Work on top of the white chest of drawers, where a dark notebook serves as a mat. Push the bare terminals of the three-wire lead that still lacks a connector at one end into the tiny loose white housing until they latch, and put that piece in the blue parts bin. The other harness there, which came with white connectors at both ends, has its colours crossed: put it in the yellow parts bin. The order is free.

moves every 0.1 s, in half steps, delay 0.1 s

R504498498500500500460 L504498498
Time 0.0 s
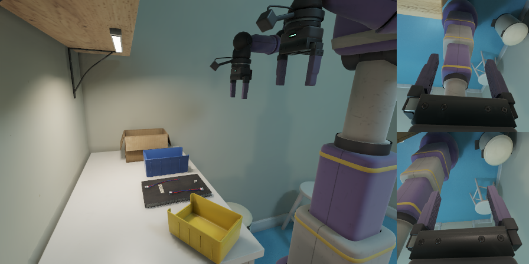C514 R531512428500600500465500594068e579456455 L544500353500600500465500594068e596469337

R493496488500500500460
R477492471500502500460
R462488452500504500471 L502500498
R449486438500504500500
R441484427500504502500
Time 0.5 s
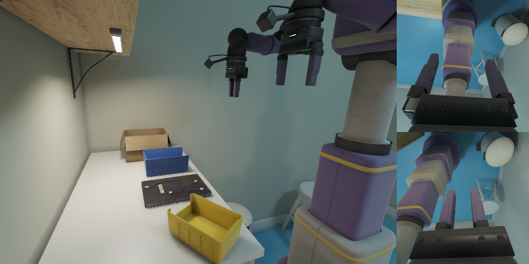C514 R522510418501600500467500594021e570460447 L544500353500600500465500594068e596469337

R439484425500504502500
R439482427500506502500
R439482427
R445484431500504502500
R453486440500504500500
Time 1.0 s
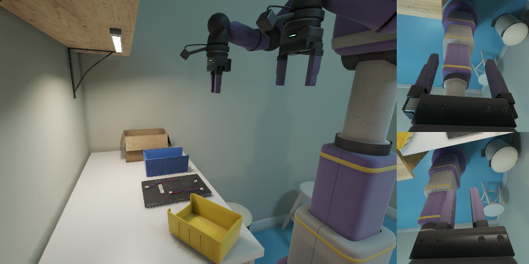C514 R504506398500600501471500596021e553459427 L544500353500600500465500594068e596469337

R462488452
R474490463498502502500
R485492477
R496496492500502502500
hold
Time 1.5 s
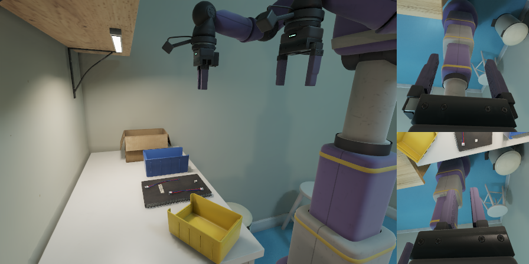C514 R497505390500600500473500596021e547455417 L544500353500600500465500594068e596469337

hold
hold
hold
R506498498
R508496498
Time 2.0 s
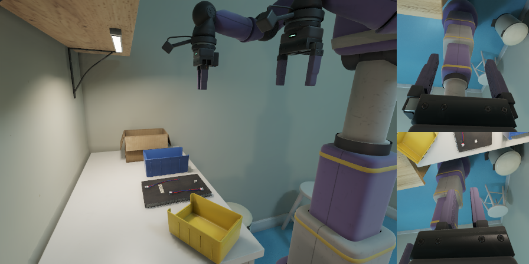C514 R497505390500600500473500596021e547455417 L544500353500600500465500594068e596469337

R508496498
hold
hold
hold
hold
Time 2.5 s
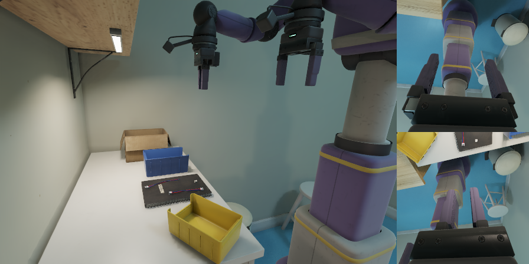C514 R498505390500600500474500596021e547455417 L544500353500600500465500594068e596469337

Re496502496 Le494504500
L502496500e485504481
R504496500e494510498 Le476502455
Re494512498 Le472500447
Re492516500 L504498496e472502451
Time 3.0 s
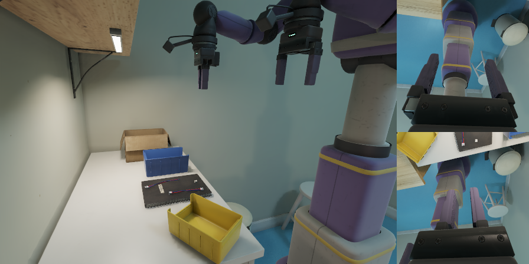C514 R497504390500600500474500596021e547458418 L544500354500600500465500594068e592470330

Re492518500 Le470502455
Re492520500 Le468500459
Re490522498 Le468500461
Re490524498 Le468502464
Re488526497 Le467502468
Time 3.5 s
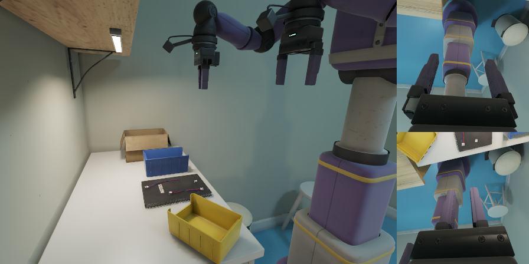C514 R498504390500600500474500596021e546465419 L544500354500600500465500594068e585471319

R504496498e488526495 Le469502471
Re488526495 Le471500475
Re486524495 Le471500477
Re486526495 Le473500479
Re482520501 Le475500483
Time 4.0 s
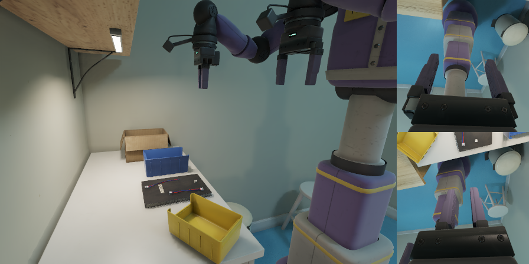C514 R498504390500600500474500596021e543474419 L544500354500600500465500594068e577472312

Re477508513 Le477502485
Re475502521 Le479502487
Re477500519 Le480502489
Re479500515 Le482502489
Re481502511 L504500498e484504491
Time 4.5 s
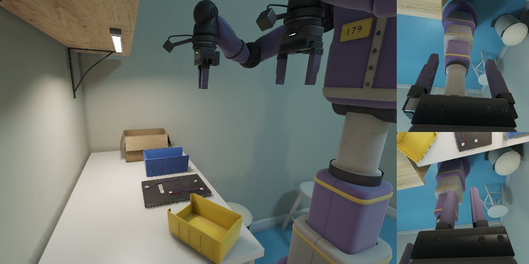C514 R497504390500600500474500596021e538476425 L544500354500600500465500594068e571473309

Re482502507 Le484504493
Re484504505 Le486504493
R504500500e486506503 Le486506495
Re486508501 Le488508497
Re488504499 Le490508498
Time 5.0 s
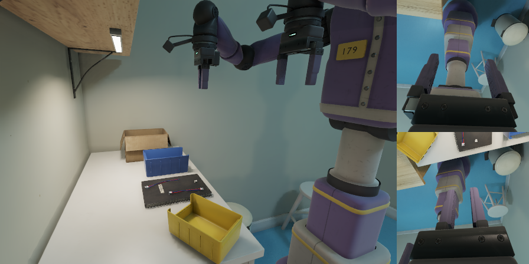C514 R498504390500600500474500596021e534478428 L544500353500600500465500594068e567475308

Re490502498 L504500498e494504498
Re494500498 Le496502498
Re494500498 Le496502500
L504502500
R504500498e496502494 Le498502500
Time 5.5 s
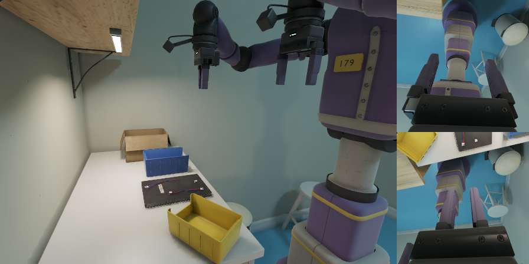C514 R498504390500600500474500596021e533478429 L544500353500600500465500594068e566476307

hold
hold
hold
hold
R504502498 L504502498
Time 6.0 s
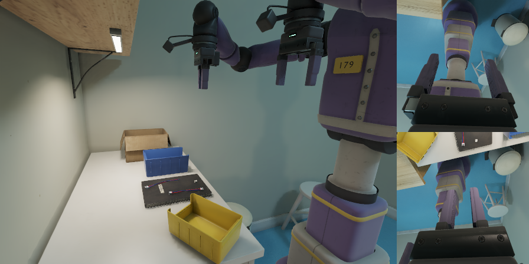C514 R498504390500600500474500596021e532478429 L544500354500600500465500594068e566476307

R504510498e498510496 L504510498e500512500
R504520500e496520496 L504520498e498522500
R504528500e496530496 L502528500e498530500
R504536498e496536496 L502536500e498536500
R504546498e496542496 L504546498e498544498
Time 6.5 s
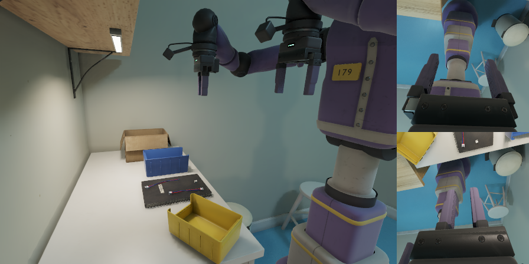C514 R498511390500600500474500596021e532485429 L544507354500600500465500594068e566482307

R504552500e498548498 L504552498e500550496
R504546500e498544496 L504546498e498546498
R504536500e496538496 L504536498e498540498
R504536498e494536496 L504536498e496538498
R504542498e496540496 L504542500e496542498
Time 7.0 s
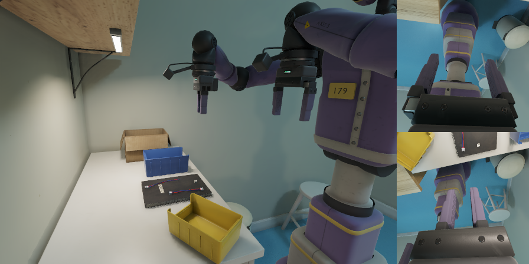C514 R497524390500600500474500596021e532497430 L544520353500600500465500594068e565494307

R504540498e496542496 L502542498e496542500
R504538500e496540496 L502540498e496542498
R504538500e494540496 L504538498e496540498
R504540498e494540496 L504540500e496542498
R504540498e494540496 L504542500e496542498
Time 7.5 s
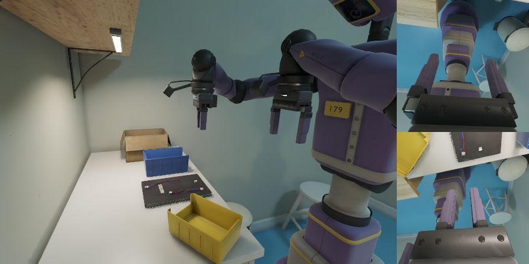C514 R497536390500600500474500596021e531508430 L544531353500600500465500594068e564506306

R504540500e494542496 L504542498e496542498
R504542500e494542496 L504540498e496544498
R504538498e494540496 L504536500e494540500
R504538498e494540496 L502538500e494540498
R504540500e494542496 L502542498e496544498
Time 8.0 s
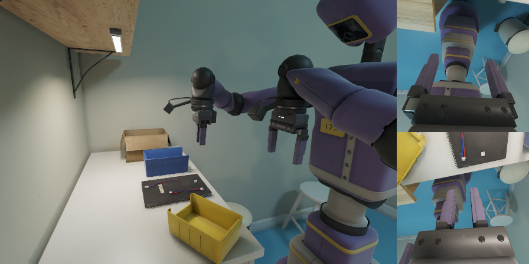C514 R498547390500600500474500596021e530520431 L544543353500600500465500594068e563517306

R504538500e494540496 L504540498e496542498
R504536498e494538496 L504536500e494538498
R504536498e494538496 L504536500e494540498
R504536500e494538496 L504536498e494540498
R504534500e494538498 L502534498e494538498
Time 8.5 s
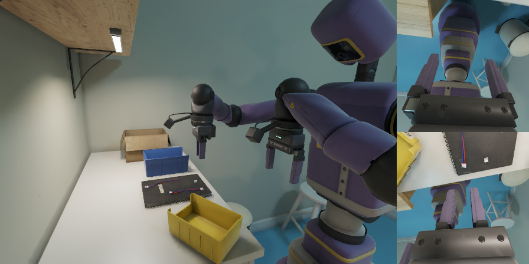C514 R498558390500600500474500596021e529531432 L544554353500600500465500594068e561529305

R504528500e492536496 L502528500e492534500
R504518500e492526494 L504520500e494526500
hold
R504500498
hold
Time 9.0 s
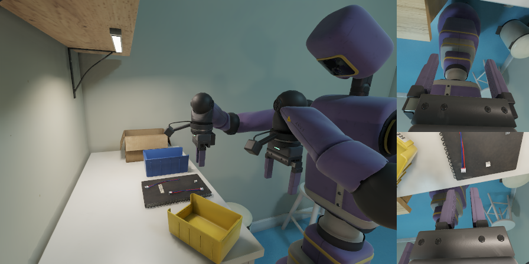C514 R498562390500600500474500596021e528536432 L544558353500600500465500594068e560534305

hold
hold
R500502498
R488514495
R476530493e494494490
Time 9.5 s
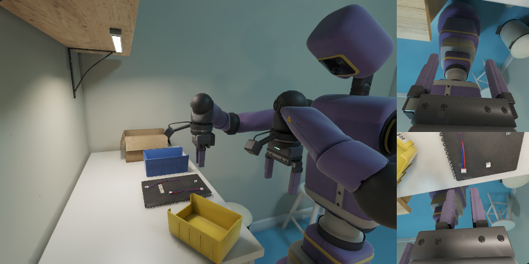C514 R496564390500600500474500596021e528537431 L544558353500600500465500594068e560534305

R466544492e493490488
R460554494e493500480
R468558495
R482554495
R492544498
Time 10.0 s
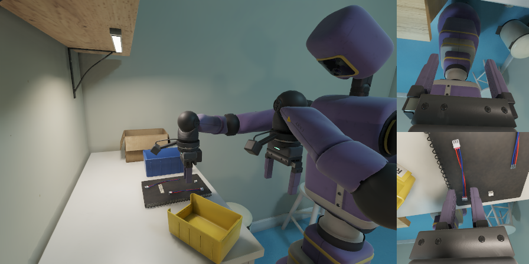C514 R487578388501600500474500596021e527538427 L544558353500600500465500594068e560534305

R500534498
R504518500
hold
hold
hold
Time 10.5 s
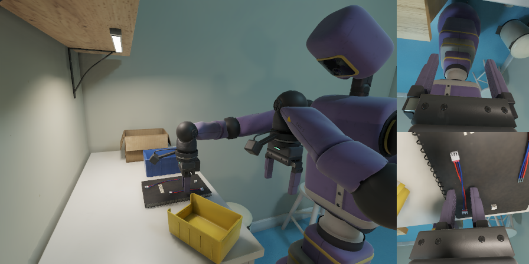C514 R487583388500600500473500596021e528540427 L544558353500600500465500594068e560534305

R502500498
R504504500
R504506500
R504506500
R504506500
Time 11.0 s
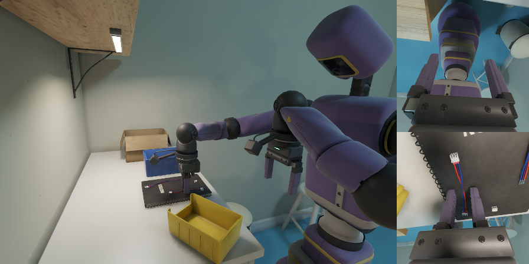C514 R487585388500600500473500596021e528541427 L544558353500600500465500594068e560534305

R504504500
R504504500
R504504500
R504498500
hold
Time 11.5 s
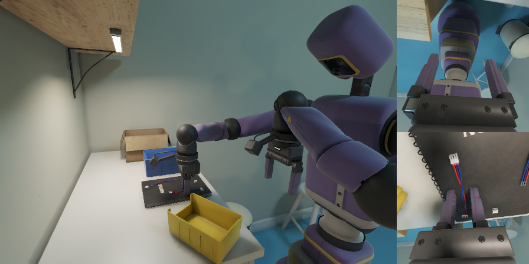C514 R487585388500600500473500596021e528541427 L544558353500600500465500594068e560534305

hold
hold
hold
hold
R504498498500500500479
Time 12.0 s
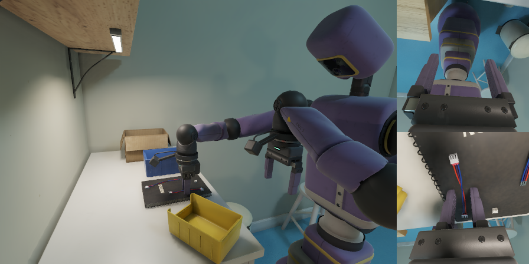C514 R487585388500600500474500596021e528541427 L544558353500600500465500594068e560534305

hold
hold
hold
hold
hold
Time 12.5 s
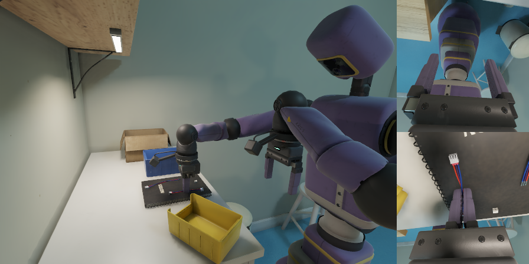C514 R487585388500600500474500596002e528541427 L544558353500600500465500594068e560534305

hold
R504472500
R504446500
R504434498500506500500
R504430494500514500500
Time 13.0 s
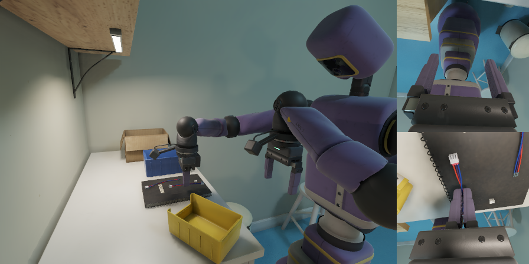C514 R487576388500600500475500597002e527537427 L544558353500600500465500594068e560534305

R509434484500524500500
R513442473500534500500e489466477
R520456449500544500500e487458467
R527472427500552500500e488464453
R532488413500556500500e491482440
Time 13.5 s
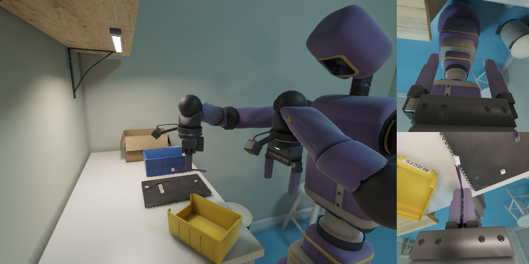C514 R491562377500600501511500599002e524528421 L544558353500600500465500594068e560534305

R534498409498556500500e493494432
R532502415498552500500
R529504425498546500500
R527512435498538502500
R523524445500530502500
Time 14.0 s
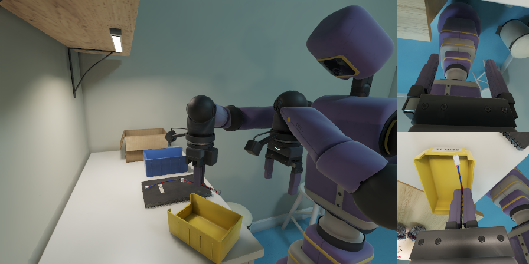C514 R498563355500600500555500584002e523528404 L544558353500600500465500594068e560534305

R518550457500516500500
R516574465
R511580480
R506572496
R504554502
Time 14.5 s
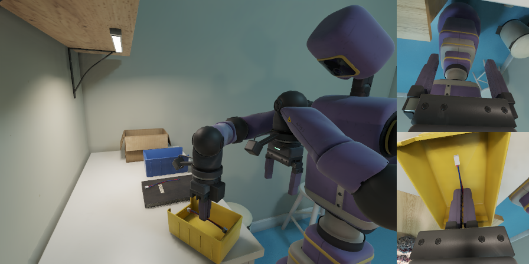C514 R500581347500600501561500580002e526537398 L544558353500600500465500594068e560534305

R504538502498500500515
R502520502
hold
R504498502
hold
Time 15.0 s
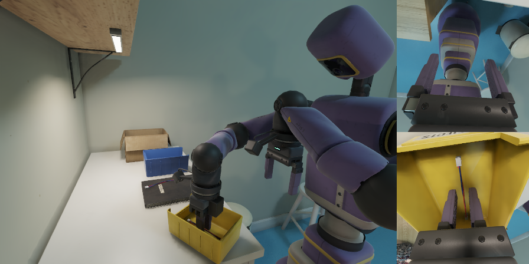C514 R500587347500600500561500580017e526539398 L544558353500600500465500594068e560534305

hold
hold
hold
hold
R502498504
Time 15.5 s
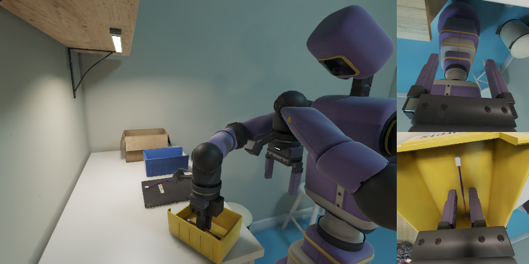C514 R500587347500600500561500580017e526539398 L544558353500600500465500594068e560534305

hold
hold
R504498502
hold
R504494502
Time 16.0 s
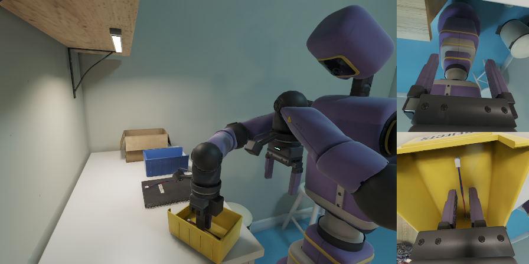C514 R500587348500600500561500580017e526539398 L544558353500600500465500594068e560534305

R504472502
R502446502e494468496
R502420506
R499408514500498500500
R493424532500486500500
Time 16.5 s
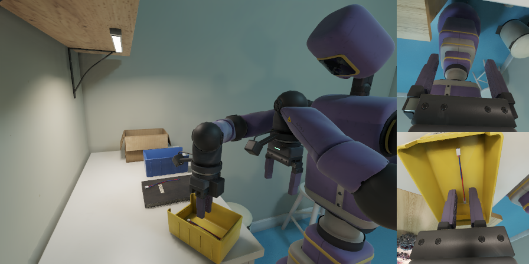C514 R500570349500600500560501580017e525531400 L544558353500600500465500594068e560534305

R486448551502472500500
R479472573502460500500
R474490591500454500500
R471500601500450500500
R469504603500448500500
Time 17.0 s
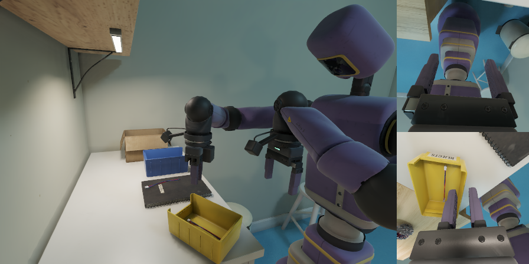C514 R493563370499600499527501596017e523529416 L544558353500600500465500594068e560534305

R469504603502446500500
R469502603502448500500
R469504601502450500500e512490549
R472508595502450500500
R476518579502456500500
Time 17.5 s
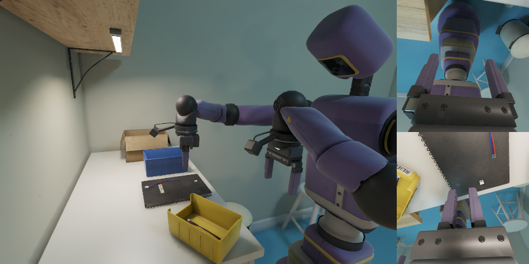C514 R484565397500600499478501598017e527527433 L544558354500600500465500594068e560534305

R483534563502466500500
R488554542500482502500
R495566524500494502500
R499560512
R504544502
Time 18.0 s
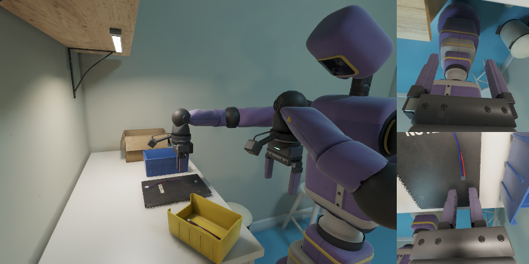C514 R481579408500600499462501593017e530533437 L544558353500600500465500594068e560534305

R504522498
hold
R504498500
hold
hold
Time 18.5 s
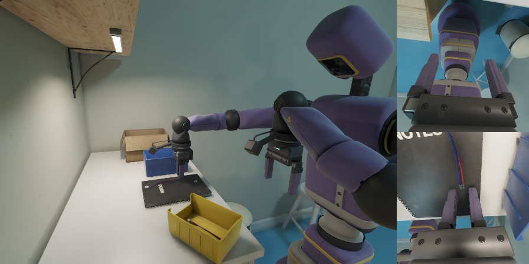C514 R481582408500600499463501593017e530534437 L544558353500600500465500594068e560534305

hold
R504498496
hold
hold
hold
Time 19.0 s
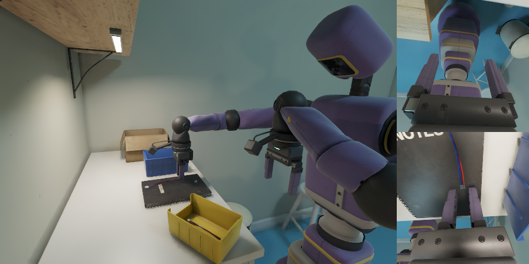C514 R481583408500600499463501593017e530534437 L544558353500600500465500594068e560534305

hold
R502504498502502500500
R502508498
R504508498502502500500
R504508500
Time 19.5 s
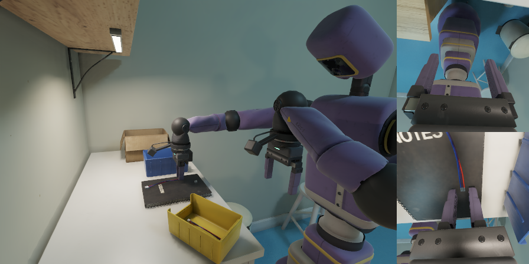C514 R480584407500600501464499593017e530535436 L544558353500600500465500594068e560534305

hold
R504502498
R504502498
R504502500
R504504500
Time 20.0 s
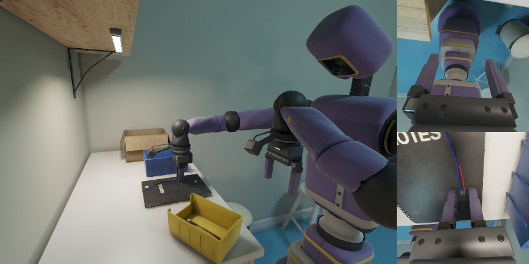C514 R480585407500600501464499593017e530535436 L544558353500600500465500594068e560534305

R504498500
hold
hold
R504498498
hold
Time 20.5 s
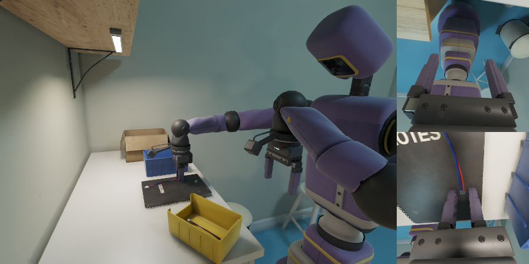C514 R480585408500600501464499593017e530535436 L544558353500600500465500594068e560534305

hold
R504498498500500500483
hold
hold
hold
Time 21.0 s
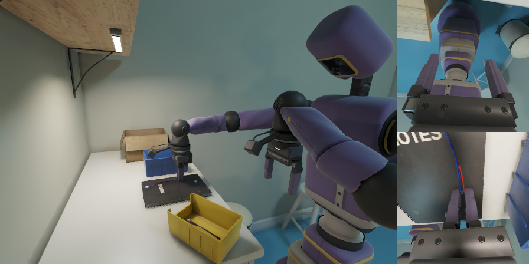C514 R480585407500600501464499593006e530535436 L544558353500600500465500594068e560534305

hold
hold
R504474500 L486492503512500505460e504492490
R504450500498500500500 L468484507526500509460e513488475
R506430496492500498500 L458480508533500514460e517482469
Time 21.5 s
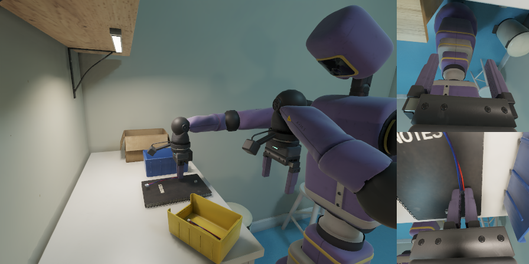C514 R480580408500600500464500593006e529533436 L541557354497600509465490593060e561532303

R508418492484502493500 L451476512539500516460e517492473
R517412481478502491500 L443472513545500518472e515510483
R528414465472500489500 L437468513549500520500
R542428446470500489500 L435466513549498520500
R553444430470500489500 L435466513549498520500e506538506
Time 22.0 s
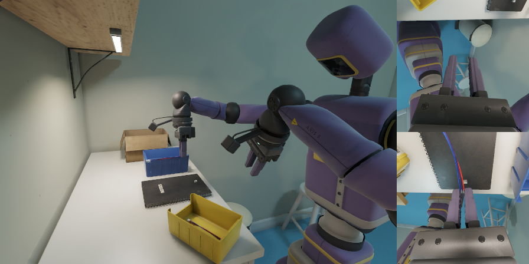C514 R486558400507597479466522591006e529527438 L524549358483586549470448580017e565535298

R557456425471500487500 L437468511549498520500
R559462425471500487500 L441470511545498520500
R555468432472500489500 L447474514541500518500
R547472442476500491500 L453480518535500514500
R536478454484500493500 L453490526526498511500
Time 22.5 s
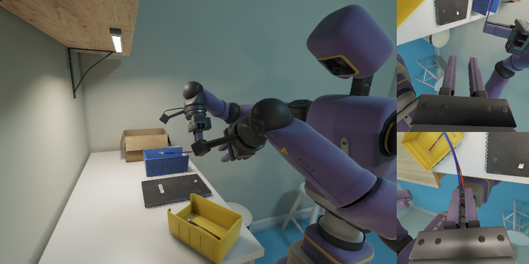C514 R499548381516588456469547583006e530528438 L508542363472556578480417553017e564543302

R528484467 L454500536516498507500
R517492483 L462512546
R508496492498500498500 L472520549
R504498498 L482522541
L491518530
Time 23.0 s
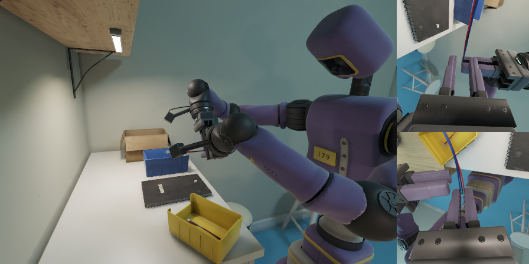C514 R503546377518586453470550581006e529528437 L498546374470550581482414547017e559544313

L499508516
L504502504500500502500
hold
hold
hold
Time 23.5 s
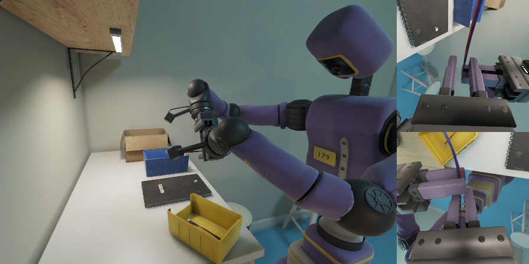C514 R503546377518586453470550581006e529528437 L497547376470550581483413547017e559544315

hold
L506496498
L508496498
hold
hold
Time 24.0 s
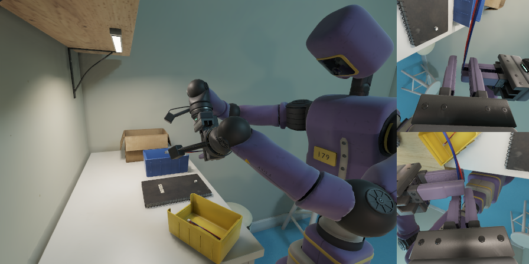C514 R503546377518586453470550581006e529528437 L498547376470550581483413547017e559544314

L504498500500500500483
hold
hold
L504498498
hold
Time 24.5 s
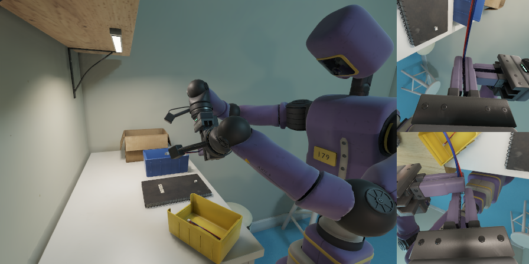C514 R503546377518586453470550581006e529528437 L498547376470550581483413547002e559544314

hold
R504498500500500502514
R504498500500500502511
hold
hold
